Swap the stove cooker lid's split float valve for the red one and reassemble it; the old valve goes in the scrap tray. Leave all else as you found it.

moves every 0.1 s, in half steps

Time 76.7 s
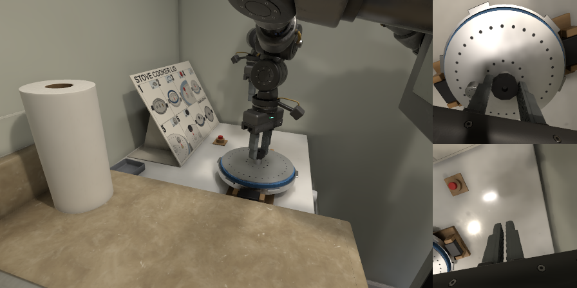C526 R537563481500600500538500593006e568464435 L533580400499600499428499430037e519485347

L500500500500434500500
L500500500500432500500
L500500500500430500500
L500500500500432500500
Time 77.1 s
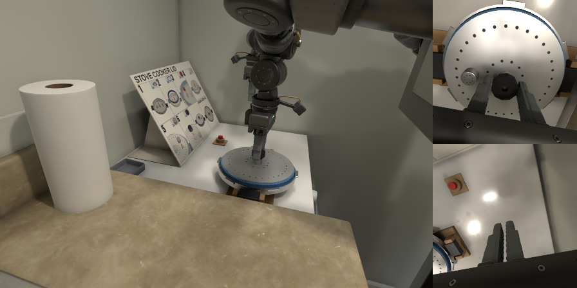C526 R537563481500600500538500593006e568464435 L533580400500600499467499406037e518488347

L500500500500432500500
L500500500500432500500
L500500500500430500500
L500500500500430500500
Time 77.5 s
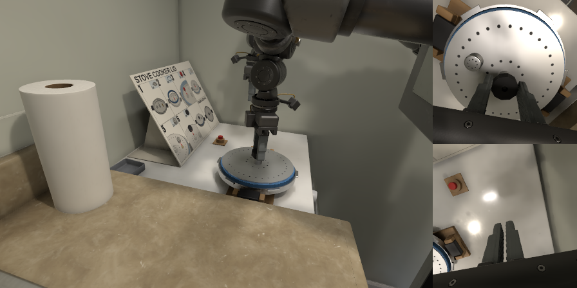C526 R537563481500600500538500593006e568464435 L533580400500600499513499401037e517491346

L500500500500432500500
L500500500500444500500
L500500500500468500500
hold
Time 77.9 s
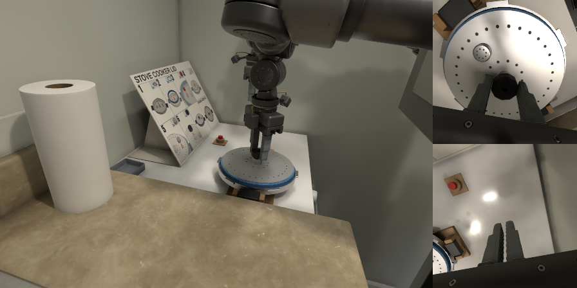C526 R537563481500600500538500593006e568464435 L533580400500600499543499410037e517493346

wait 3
L500498500
Le502488502
hold
L500500500e500504498
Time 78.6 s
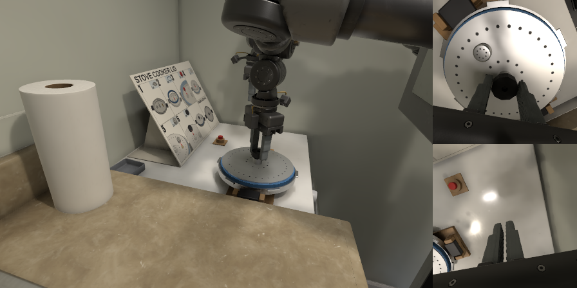C526 R537563481500600500538500593006e568464435 L533580400500600499543499410037e517492346

hold
hold
hold
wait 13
L500500500500500500520
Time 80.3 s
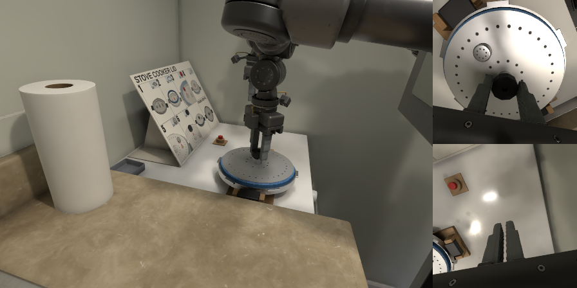C526 R537563481500600500538500593006e568465435 L533580400500600499543499410037e517493346

hold
hold
hold
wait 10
L500500500500500500493
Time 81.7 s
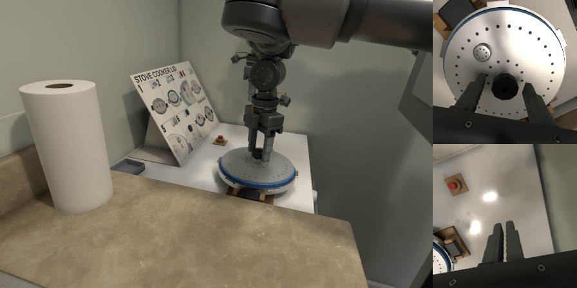C526 R537563481500600500538500593006e568465435 L533580400501600499543499410057e517493346

hold
hold
L502500500500500500493
L502500500500500500493
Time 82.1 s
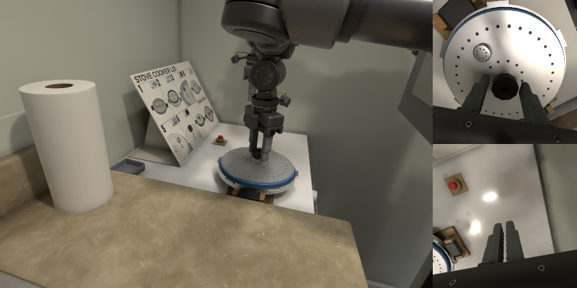C526 R537563481500600500538500593006e568465435 L533580400501600499543499410043e517493346

L500498500500500500493
L500498500500500500493
L500500500500500500493
hold
hold
L500500500500500500493
L500500500500500500504
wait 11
L500500500500494500500
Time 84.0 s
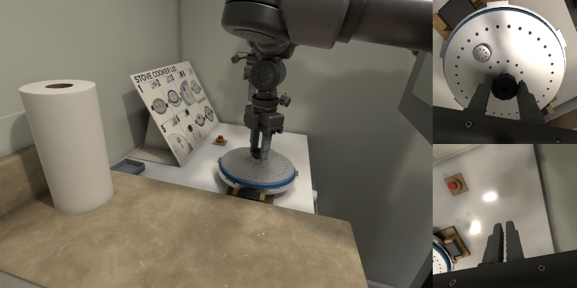C526 R537563481500600500538500593006e568465435 L533580400501600499543499410037e517493346

L500500500500482500500
L500500500500472500500
L500500500500468500500
L500500500500466500500
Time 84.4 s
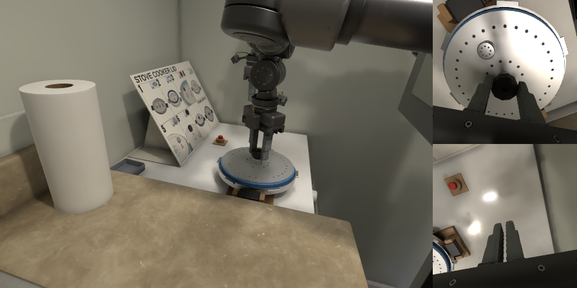C526 R537563481500600500538500593006e568465435 L533580400501600499556499417037e517494346

L500500500500466500500
L500500500500466500500
L500500500500466500500
L500500500500466500500
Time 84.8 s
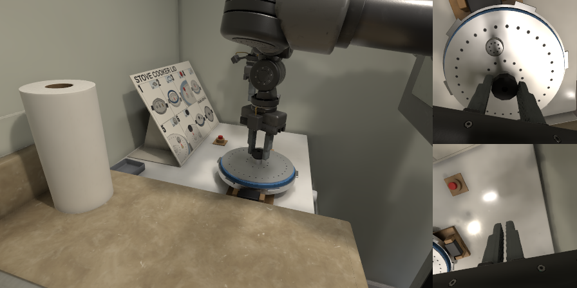C526 R537563481500600500538500593006e568465435 L533580400501600499574499433037e517495345

L500500500500466500500
L500500500498466502500
L500500498498466502500
L500500498500466500500
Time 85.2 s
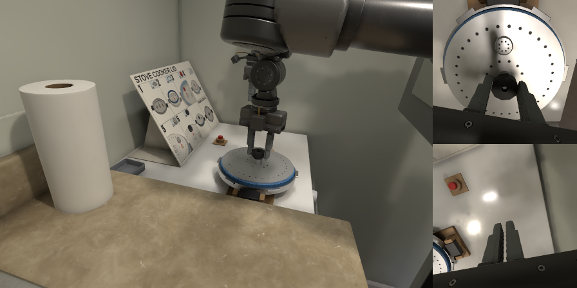C526 R537563481500600500538500593006e568465435 L533580400500600499587499451037e517496345

L500500498500466500500
L500500500500464500500
L500500500500466500500
L500500500500466500500
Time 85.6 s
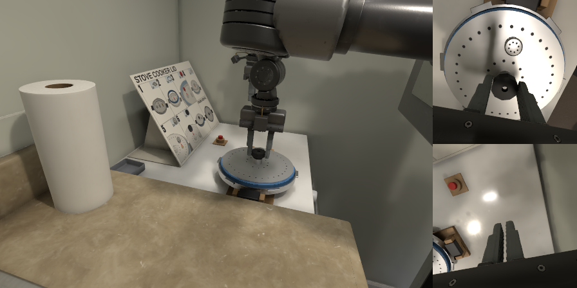C526 R537563481500600500538500593006e568465435 L533580400501600499596499473037e516498345

L500500500500466500500
L500500500500470500500
hold
hold
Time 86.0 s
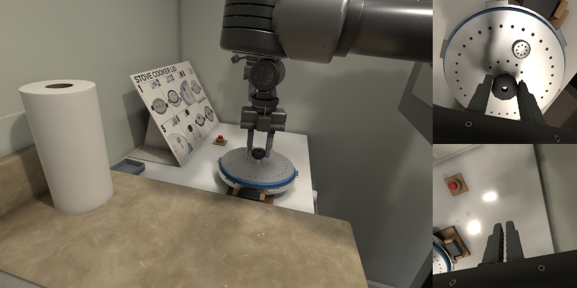C526 R537563481500600500538500593006e568465435 L533580400501600500600499492037e516499345

hold
L500500500500490500500
L500500500500466500500
L500498498498444502500
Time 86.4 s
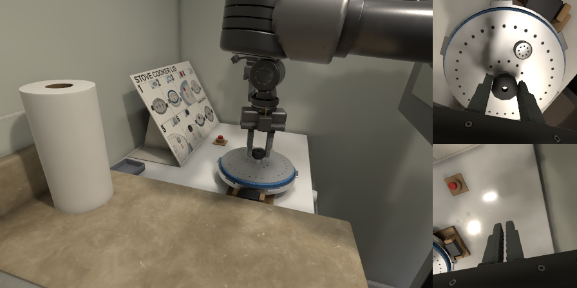C526 R537563481500600500538500593006e568465435 L533580400501600500600499501037e516499345

L500498498498434502500
L500498498498432502500
L500498500500430502500
L500498500500442502500
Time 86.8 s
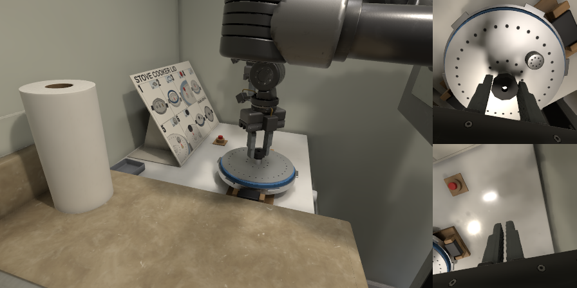C526 R537563481500600500538500593006e568465435 L533580400501600500589500545037e516501345

L500500500500464500500
hold
hold
L500500500500500500520
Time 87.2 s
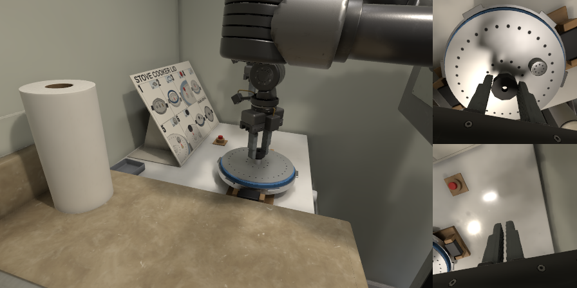C526 R537563481500600500538500593006e568465435 L533580400501600500581500558037e516501345

hold
hold
hold
hold
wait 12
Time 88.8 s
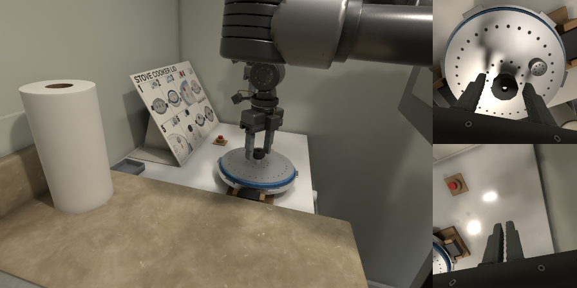C526 R537563481500600500538500593006e568465435 L533580400501600500581500558057e516501345

L500500500500510500500
L500500500500534500500
L502500500500556500500
L502498500500566500500
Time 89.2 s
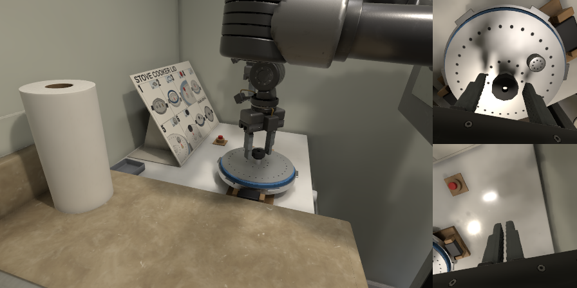C526 R537563481500600500538500593006e568465435 L533580400501600500591500541057e516500345

L502498500500568500500
L500498500500568500500
L500500498500568500500
L500500498500568498500
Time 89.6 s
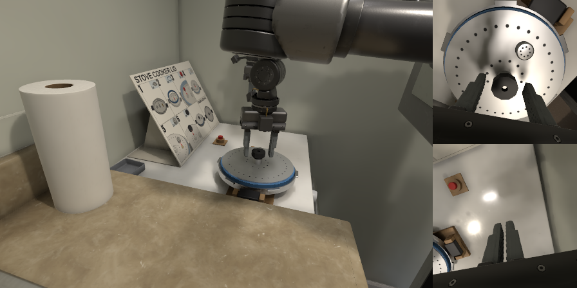C526 R537563481500600500538500593006e568465435 L533580400500600499600499496057e516499345

L500500500500568498500
L500500500502568500500
L500500500502570500500
L500500498500568500500
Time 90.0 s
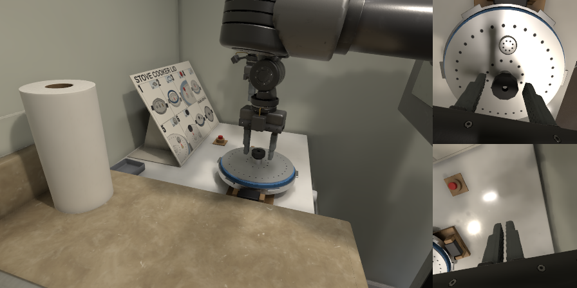C526 R537563481500600500538500593006e568465435 L533580400501600500588499452057e516497345

L500500500500568500500
L502500500500568500500
L502498500500568500500
L500498500500568500500
